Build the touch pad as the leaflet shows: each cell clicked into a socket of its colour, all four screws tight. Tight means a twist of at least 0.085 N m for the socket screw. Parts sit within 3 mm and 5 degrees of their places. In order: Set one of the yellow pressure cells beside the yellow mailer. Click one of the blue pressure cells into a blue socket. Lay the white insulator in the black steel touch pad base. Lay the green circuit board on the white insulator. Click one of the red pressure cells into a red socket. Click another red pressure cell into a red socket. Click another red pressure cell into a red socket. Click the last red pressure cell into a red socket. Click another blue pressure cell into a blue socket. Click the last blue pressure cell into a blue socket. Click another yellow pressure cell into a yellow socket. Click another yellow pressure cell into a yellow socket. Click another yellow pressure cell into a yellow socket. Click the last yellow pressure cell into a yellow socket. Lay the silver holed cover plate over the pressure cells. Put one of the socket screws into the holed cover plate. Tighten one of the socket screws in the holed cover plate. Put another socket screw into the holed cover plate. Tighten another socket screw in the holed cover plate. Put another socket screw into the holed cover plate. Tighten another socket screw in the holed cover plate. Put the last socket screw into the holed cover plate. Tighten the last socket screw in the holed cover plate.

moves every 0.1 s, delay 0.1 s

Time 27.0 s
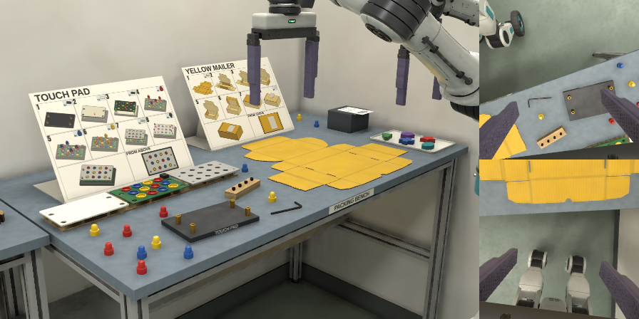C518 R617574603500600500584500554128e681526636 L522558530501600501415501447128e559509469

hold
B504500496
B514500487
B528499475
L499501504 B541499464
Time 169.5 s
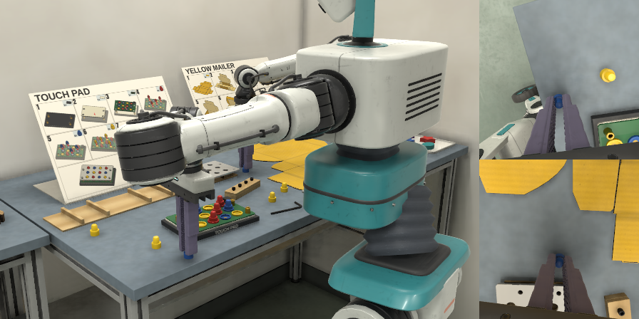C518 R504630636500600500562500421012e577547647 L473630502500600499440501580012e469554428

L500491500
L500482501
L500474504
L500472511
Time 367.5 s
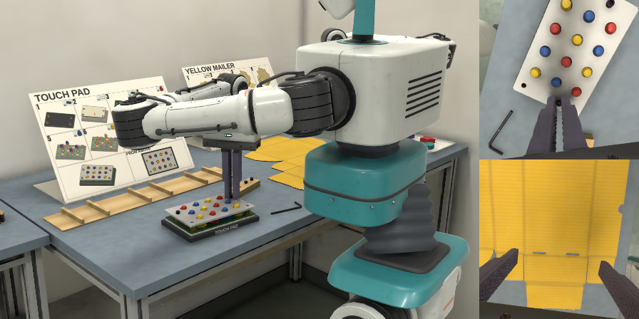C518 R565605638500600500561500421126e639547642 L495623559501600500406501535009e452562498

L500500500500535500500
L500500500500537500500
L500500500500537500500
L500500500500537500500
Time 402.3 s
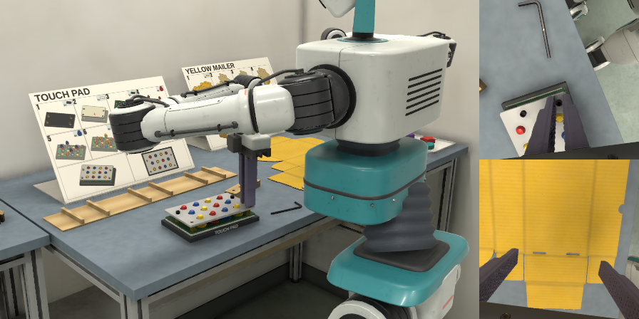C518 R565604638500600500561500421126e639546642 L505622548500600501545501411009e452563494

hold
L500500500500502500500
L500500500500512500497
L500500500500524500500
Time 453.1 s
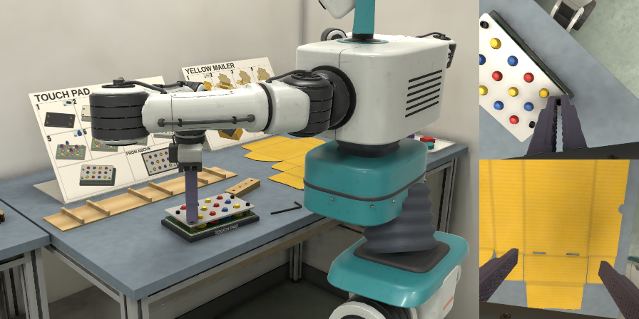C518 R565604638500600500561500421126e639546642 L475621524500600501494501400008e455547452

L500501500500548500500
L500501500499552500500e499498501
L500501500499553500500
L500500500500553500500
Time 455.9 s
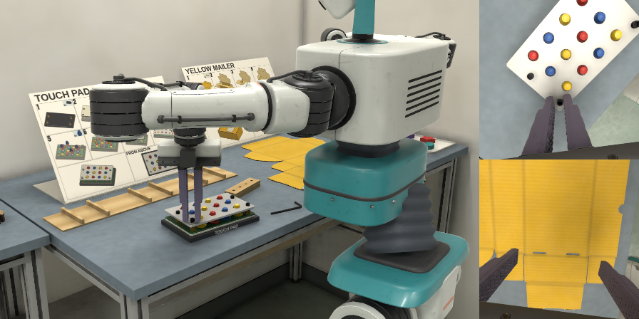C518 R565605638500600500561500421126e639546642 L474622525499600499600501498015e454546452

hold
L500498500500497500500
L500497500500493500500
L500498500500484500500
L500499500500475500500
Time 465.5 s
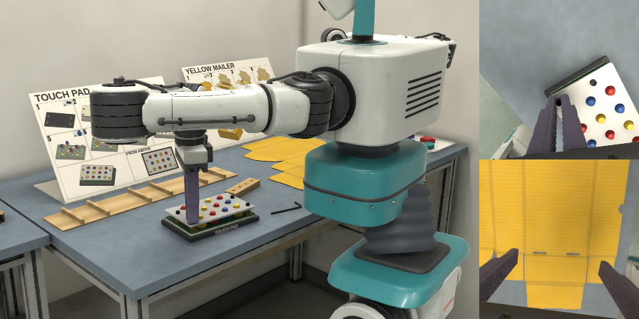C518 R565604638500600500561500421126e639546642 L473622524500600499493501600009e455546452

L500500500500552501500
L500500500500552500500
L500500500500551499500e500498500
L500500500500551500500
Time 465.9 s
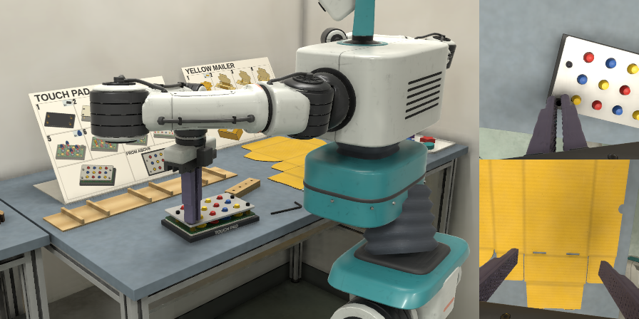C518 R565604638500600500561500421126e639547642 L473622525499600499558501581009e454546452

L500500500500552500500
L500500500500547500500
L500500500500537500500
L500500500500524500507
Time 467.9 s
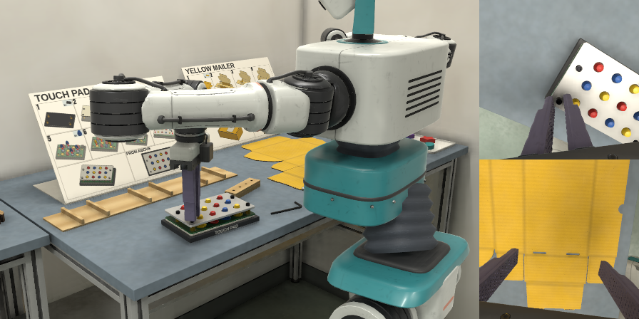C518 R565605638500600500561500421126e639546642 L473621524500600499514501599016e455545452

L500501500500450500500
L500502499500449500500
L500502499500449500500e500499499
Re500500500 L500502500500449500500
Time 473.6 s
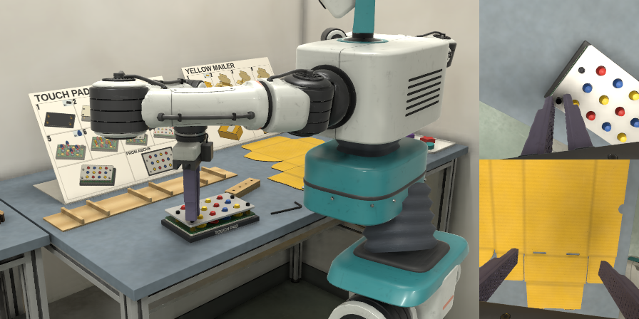C518 R565604638500600500561500421126e639546642 L473620524500600499495501600016e454545452

L500501500500449500500e500499501
L500501500500449500500
L500501500500450500500
L499502500500450500500
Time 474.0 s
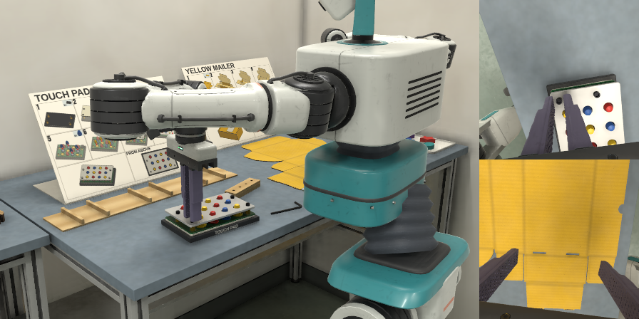C518 R565604638500600500561500421126e639546642 L473621523500600499427501568016e454545452

L499503500500449500500e500500501
L500503500500454500500
L501502500500464500500
L501501499500477500500
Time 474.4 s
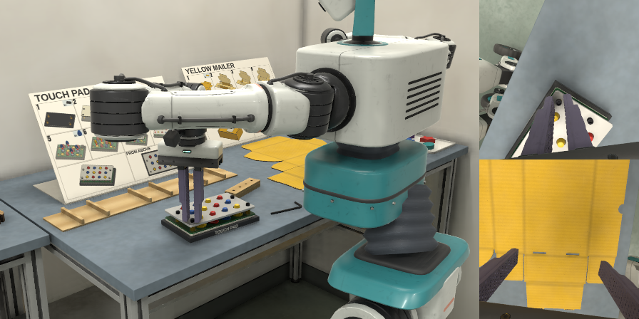C518 R565604638500600500561500421126e639547642 L474622523501600500400501508016e454546452

L500500499500490500500
L500500500
L500500500500500500500
hold
L500500500500500500496
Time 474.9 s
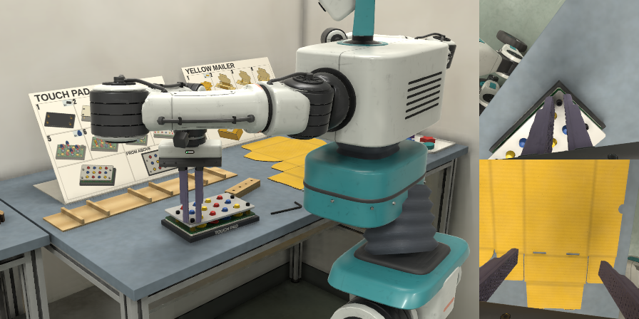C518 R565604638500600500561500421126e639547642 L474622523501600500400501499016e454546452

hold
hold
L500500500500500500497
L500500500500500500497
L500500500500500500497
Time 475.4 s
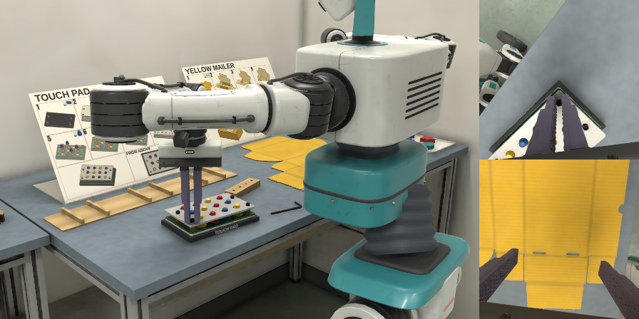C518 R565604638500600500561500421126e639547642 L474622523501600500400501499010e454546452

hold
hold
L500501500500507500500
L500501500500518500500
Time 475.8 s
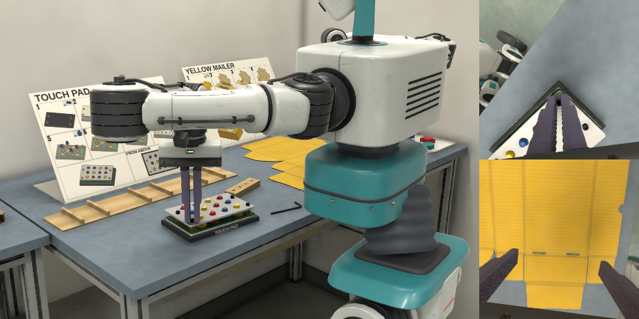C518 R565604638500600500561500421126e639547642 L474622523501600500400501500008e454546452

L500501500500531500500e500498500
L500501500500543500500
L500501500500549500500
L500501500500551500500
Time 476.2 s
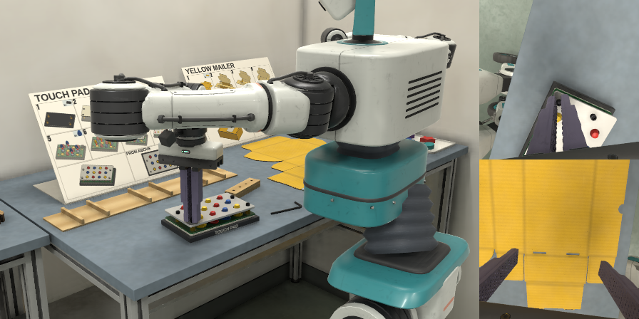C518 R565604638500600500561500421126e639546642 L473622523500600499409501542008e454546452

L500501500500552500500e500498501
L500501500500552500500
L500501500500552500500
L500501500500551500500
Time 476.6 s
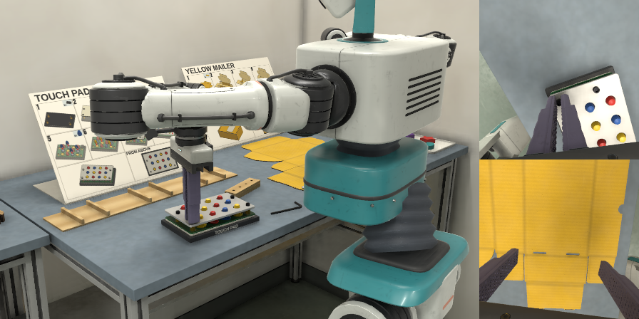C518 R565605638500600500561500421126e639545642 L473622524500600499474501597008e454546452

L500501500500551500500e501498501
Re500502500 L500501500499552500500
L500501500499552500500
L500501500500551499500
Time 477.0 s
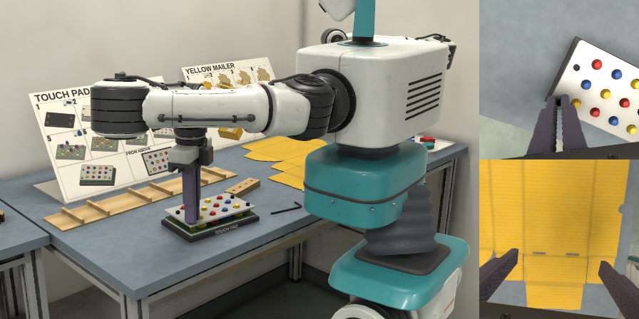C518 R565604638500600500561500421126e639546642 L473622525499600499550502586008e454544453

L500501500500551499500
L501501500500552500500
L501501500500547500500
L501501500500537500500
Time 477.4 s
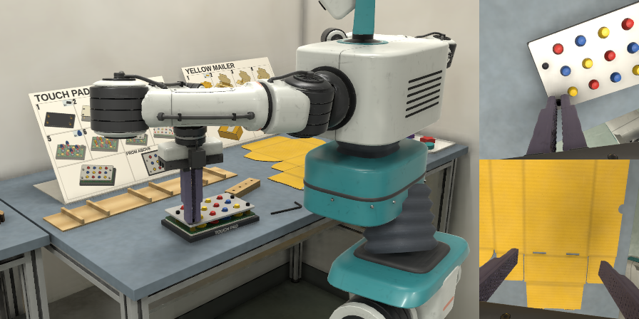C518 R565605638500600500561500421126e639546642 L474622525499600499596502527008e454545452

L500501500500524500507
hold
L500501500500502499500
hold
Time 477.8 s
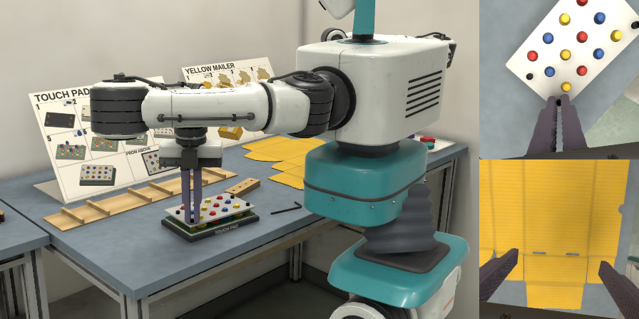C518 R565604638500600500561500421126e639546642 L474622525498600500600502498015e454545452

L500499500500498500500
L500496500500495500500
L500495500500489500500
L500497500500480500500
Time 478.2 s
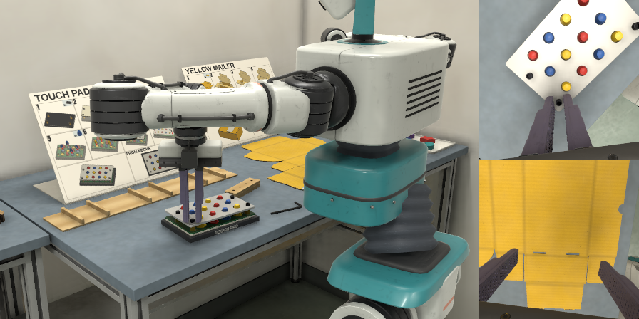C518 R565604638500600500561500421126e639546642 L474621525499600500600501503015e454545452

L500498500500469500500e500496501
L500499500500458500500
L500500501500451501500
L500500500500449500500
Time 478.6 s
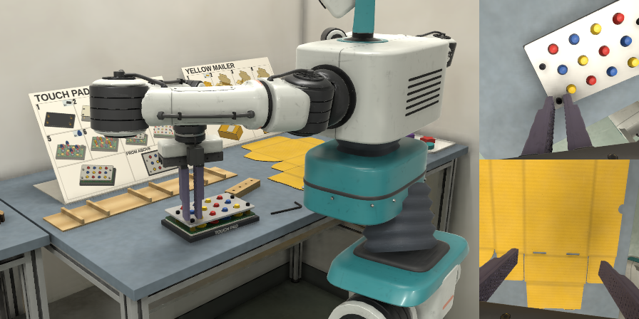C518 R565605638500600500561500421126e639545642 L474621525499600499585501553015e454544452

L500500500500450500500
L500500499500449500500e501498500
L500500500500449501500
L500499500500450500500
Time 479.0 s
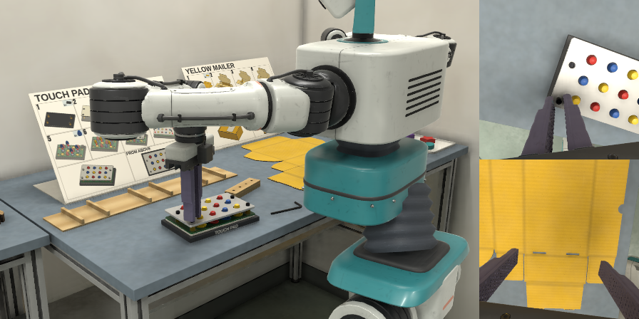C518 R565605638500600500561500421126e639546642 L473621524500600499533501594015e455545452

L500500500500450500500
L500501500500449500500e499499500
Re500497500 L500501500500449500500
L500502500500449500500e500499500
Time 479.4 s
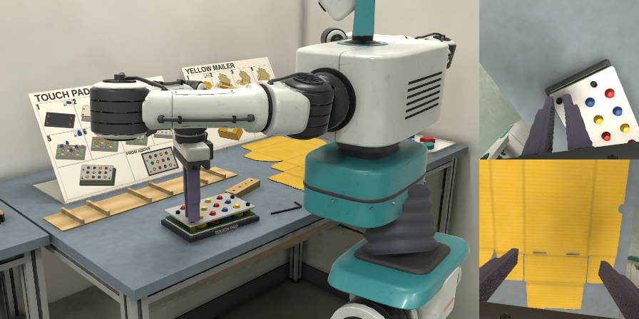C518 R565604638500600500561500421126e639546642 L473621524500600499458501591015e454545452

L500503500500449500500
L500502501500450500500
L500503500500455500500
L500502500500464500500
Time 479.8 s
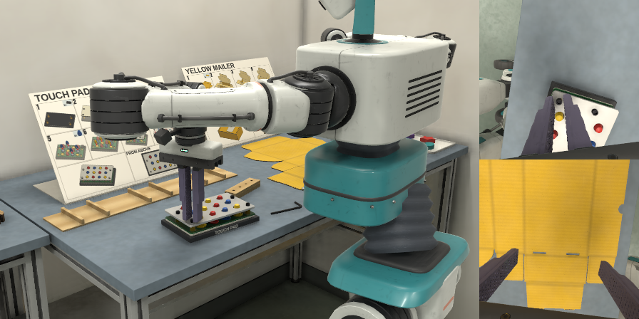C518 R565604638500600500561500421126e639546642 L474622523501600500407501536015e454545452

L500501500500476500500
L500500500500489500500
hold
hold
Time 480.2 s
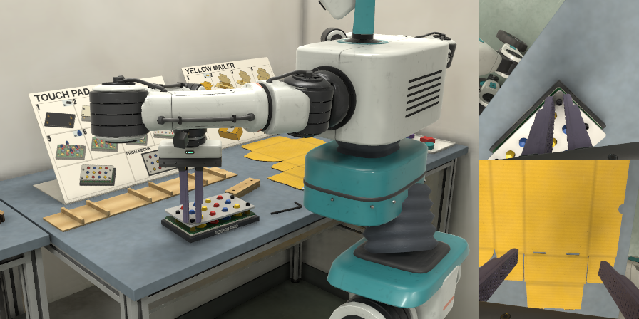C518 R565604638500600500561500421126e639546642 L474622523501600500400501498015e454546452

L500500500500501500496
hold
hold
hold
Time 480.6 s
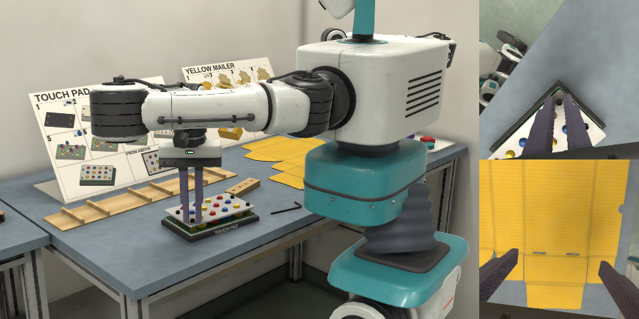C518 R565604638500600500561500421126e639546642 L474622523501600500400501499011e454546452

L500500500500500500497
hold
L500501500500500500497
hold
L500501500500502500500
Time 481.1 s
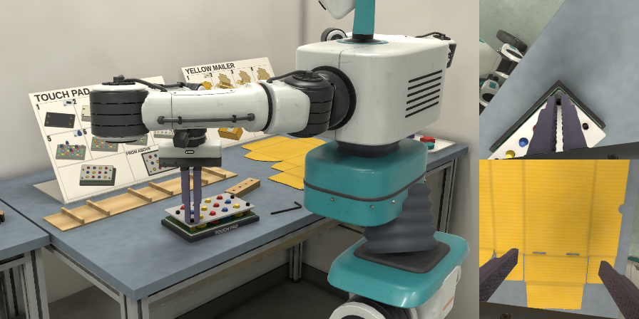C518 R565604638500600500561500421126e639546642 L474622523501600500400501499008e454546452

L500501500500512500500e500496501
L500501500500524500500
L500501500500537500500
L500501500500547500500
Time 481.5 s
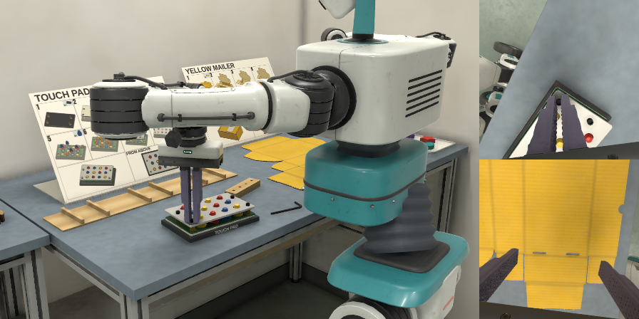C518 R565604638500600500561500421126e639546642 L474622523501600500405501533008e454545452

L500501500500551500500
L500501500500552500500e500498501
L500501500500552500500
L500501500500552500500
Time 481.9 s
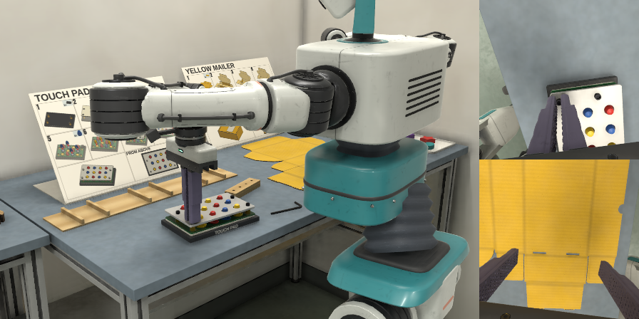C518 R565604638500600500561500421126e639546642 L473622524500600499456501590008e454545452

L500501500500551500500
L500501500500551500500
L500501500500552500500e500497500
L500501500500552500500
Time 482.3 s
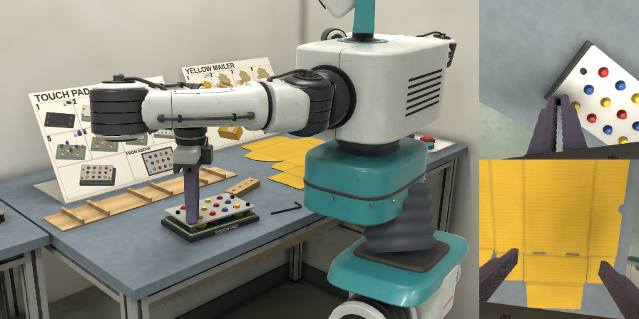C518 R565604638500600500561500421126e639546642 L473622524500600499522501597008e454546452

L500501500500552500500
L500501500500551500500
L500501500500551500500
L500501500500550500500e500497500
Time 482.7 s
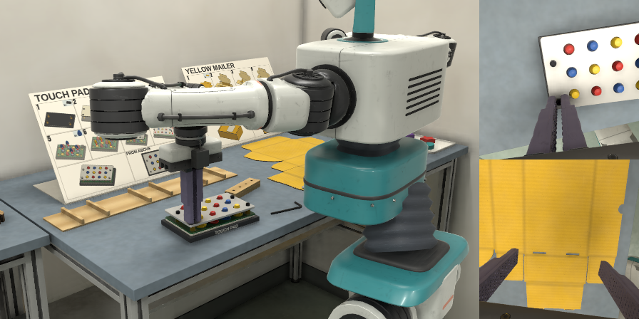C518 R565605638500600500561500421126e639545642 L474622525499600499589501545008e454545452

Re500503500 L500501501500542500500
L500501501500531500507e500499502
L500501501500517500500
L500501501500506500500
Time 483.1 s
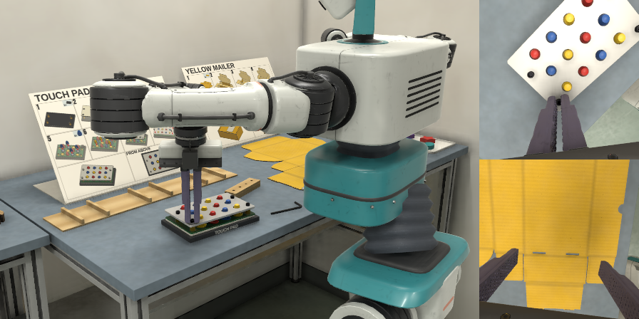C518 R565604638500600500561500421126e639546642 L474622525499600500600501498008e454544452

hold
hold
hold
L500499500500499500500
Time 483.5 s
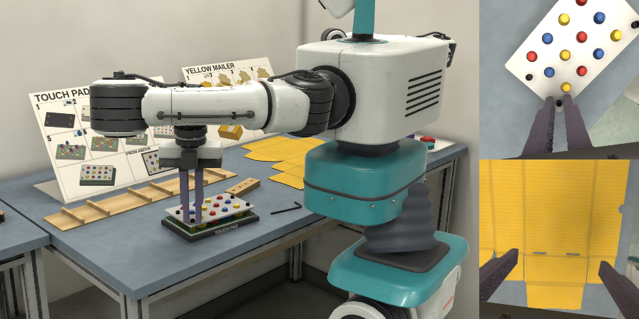C518 R565605638500600500561500421126e639546642 L474623525499600500600501497015e454544453

L500497500500497500500
L500495500500493500500
L500496500500484500500
L500497500500474500500
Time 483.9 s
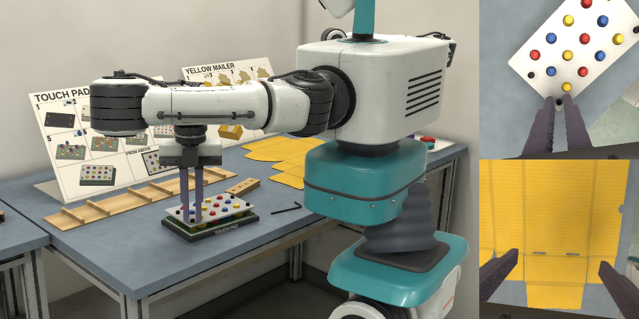C518 R565604638500600500561500421126e639546642 L474621525499600500600501506015e454544453

L500499499500463500500
L500500500500454500500
L500500500500450500500e500498500
L500500500500450500500
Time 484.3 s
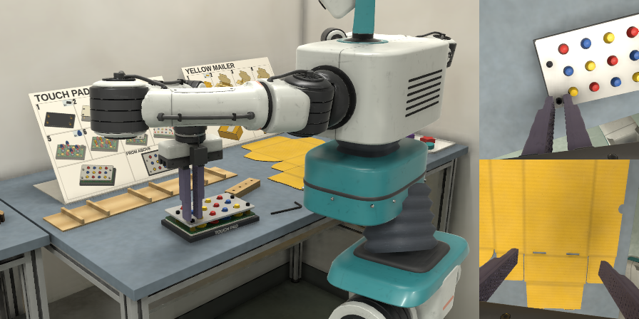C518 R565604638500600500561500421126e639546642 L473621525499600499579501561015e454545452

L501500500500450500500
L501500500500449500500
L500500500500449500500e500499500
L499500500500449501500
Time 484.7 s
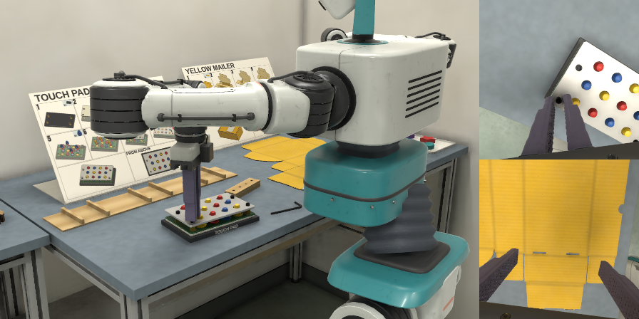C518 R565604638500600500561500421126e639546642 L473621524500600499505501600015e454544452

L500500500500449501500
L501501500500450500500
L500502500500450500500e500499501
L499503500500449500500
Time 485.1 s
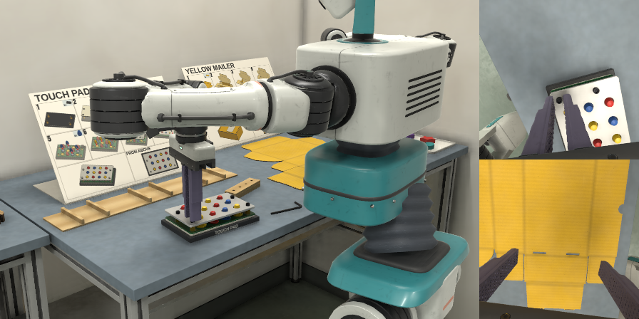C518 R565605638500600500561500421126e639546642 L473621523500600499434501575015e454545452

L500502500500449500500
L500503500500451500500
L500503500500459500500
L500502500500470500500e500498501
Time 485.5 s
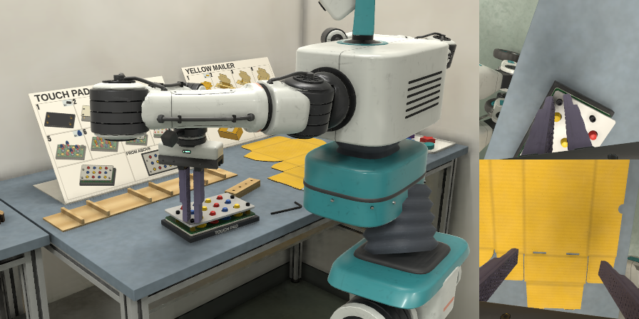C518 R565604638500600500561500421126e639546642 L474622523501600500401501514015e454546452

L500501500500483500500
hold
hold
L500500500500501500496
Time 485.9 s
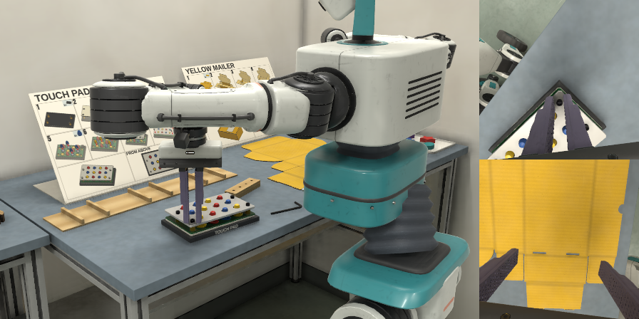C518 R565604638500600500561500421126e639546642 L474623523501600500400501499015e454545453

hold
hold
L500500500500500500497
hold
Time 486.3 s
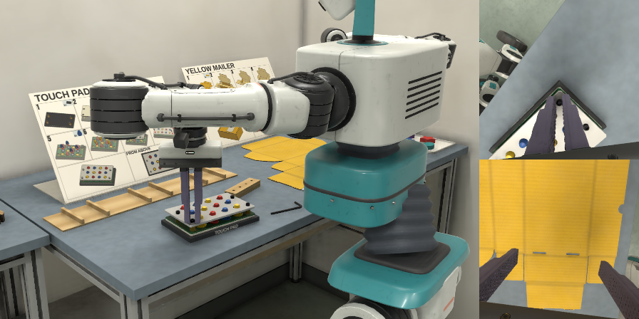C518 R565604638500600500561500421126e639546642 L474623523501600500400501499009e454545453

hold
L500500500500502500500
L500500500500512500497
L500500500500524500500
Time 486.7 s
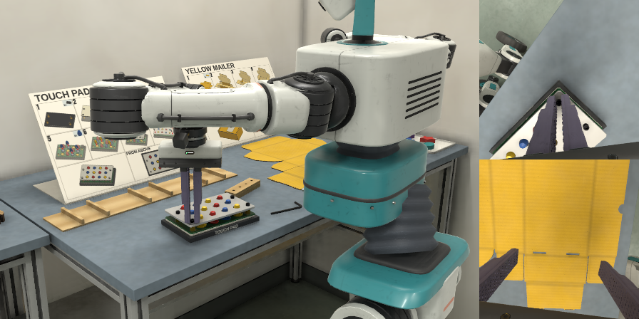C518 R565604638500600500561500421126e639546642 L474623523501600500400501507009e454545453

L500500500500537500500
L500500500500547500500
L500500500500551500500e500498500
L500500500500551500500
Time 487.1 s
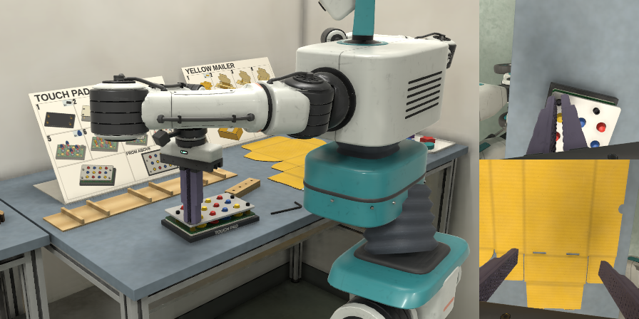C518 R565604638500600500561500421126e639546642 L473623523500600499419501559009e454546452

L500500500500551500500
L500500500500552500500
L500500500500552500500e500497500
Re500501500 L500500500500551500500
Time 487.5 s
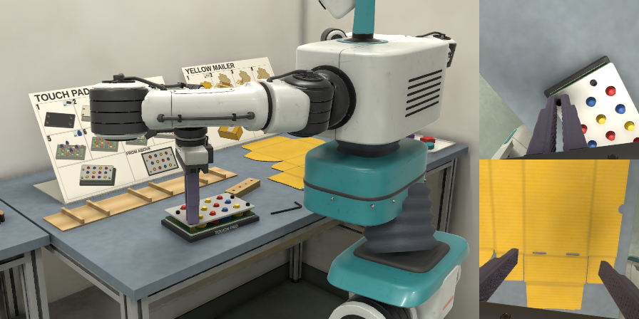C518 R565604638500600500561500421126e639545642 L473623524500600499494501600009e454545452

L500500500500551500500e500498500
Re500503500 L500500500500552500500
L500500500500552500500e500498500
Re500503500 L500500500499552500500
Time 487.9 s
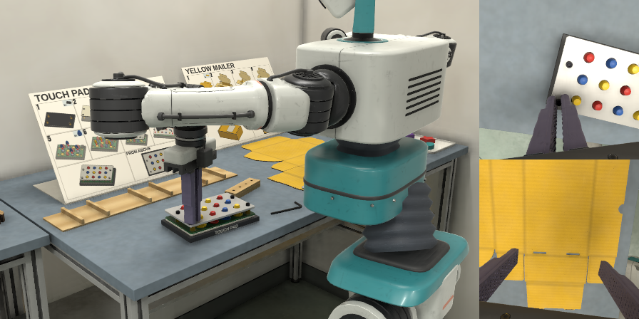C518 R565605638500600500561500421126e639546642 L473623525499600499566501575009e454545452

L500500501500552500500e500497502
L500500501500550500500
L500500501500541500500
L500500501500531500507
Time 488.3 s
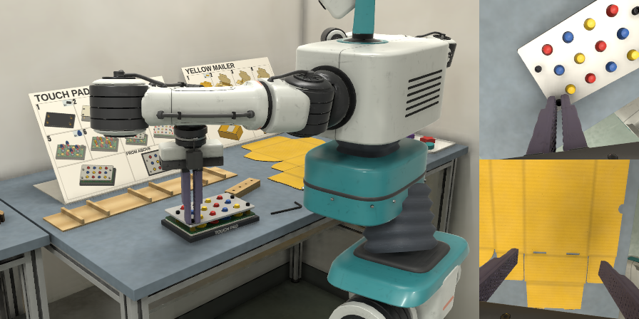C518 R565604638500600500561500421126e639546642 L474623525498600499599502513009e454544453

L500500501500517499500
hold
L500500500
hold
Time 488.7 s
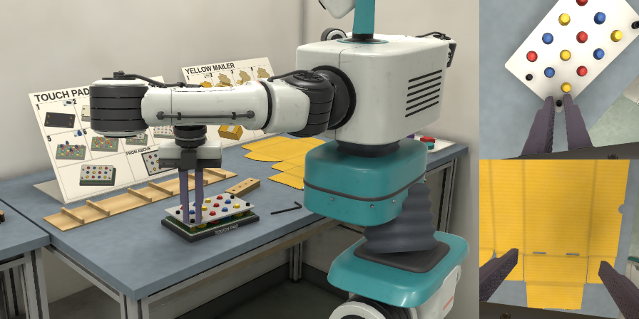C518 R565605638500600500561500421126e639546642 L474623525499600499600501498016e454544453

L500498500500497500500
L500495500500493500500
L500495500500484501500
L500497500500475501500
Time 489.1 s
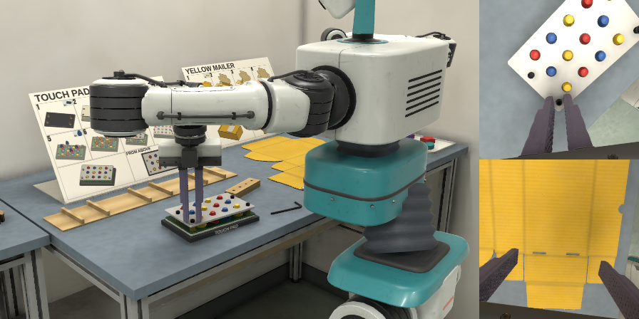C518 R565605638500600500561500421126e639546642 L474621525499600500600501506016e454544453

L500499500500464500500e500497500
L500500500500454500500
L500500500500450500500
L500500500500449500500
